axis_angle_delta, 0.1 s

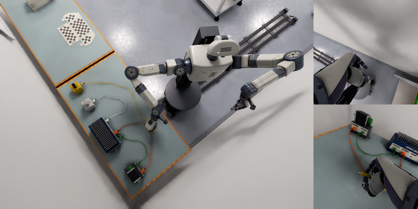R 474 -450 30, 25 18 -95, 58 -81 0, 1, tips 17 36 106, 18 58 107, 7 45 63, -11 43 56, -22 42 51. L 419 125 276, 20 -47 -86, -14 -88 45, 13, tips 15 -27 124, 15 -67 126, 7 -43 74, -10 -40 66, -21 -39 59. Base. Camera 609 -509 1450, -23 8 -97, 12 99 5

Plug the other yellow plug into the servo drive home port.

right position: -1.0 -2.6 1.8; rotation: 0.07 0.01 -1.00 9.5; gripper: 0.0; thumb: 0.1 0.6 -0.3; index: 0.1 -0.6 -0.3; middle: 0.0 0.0 0.0; ring: 0.0 0.0 0.0; little: 0.1 -0.1 0.0
left position: 0.0 0.0 0.0; gripper: 1.2; thumb: 0.0 0.1 0.0; index: 0.0 0.0 0.0; middle: -0.1 0.0 0.0; ring: 0.0 0.0 0.0; little: 0.0 0.0 0.0
base: 0.0 0.0 0.0
